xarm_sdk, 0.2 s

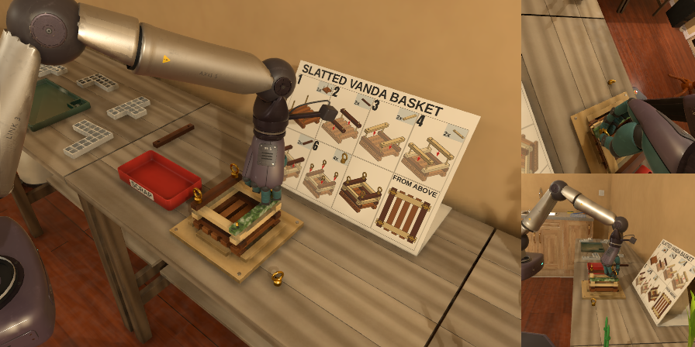R 596 -82 115, 28 36 -89, -64 -63 -45, 5, tips 16 38 124, 24 58 125, 6 59 125, -10 40 60, -21 40 55. Base. Camera 189 -617 672, 46 65 -61, 81 -58 -1
arm.set_servo_cartesian([595.9, -82.4, 114.6, -153.2, 3.1, -44.0])
arm.set_gripper_position(47)
arm.move_thumb(16.3, 38.2, 123.6)
arm.move_index(23.8, 58.4, 125.3)
arm.move_middle(5.6, 58.6, 124.9)
arm.move_ring(-9.6, 40.3, 60.0)
arm.move_little(-20.8, 40.1, 54.6)
base.move(0.0, 0.0, 0.0)

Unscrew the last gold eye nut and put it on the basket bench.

arm.set_servo_cartesian([597.3, -82.4, 116.0, -152.8, 3.1, -8.5])
arm.set_gripper_position(0)
arm.move_thumb(15.3, 51.2, 118.6)
arm.move_index(22.3, 50.7, 122.5)
arm.move_middle(6.0, 50.0, 121.3)
arm.move_ring(-9.6, 41.3, 57.0)
arm.move_little(-20.8, 40.1, 52.6)
base.move(-0.1, 0.0, 0.0)
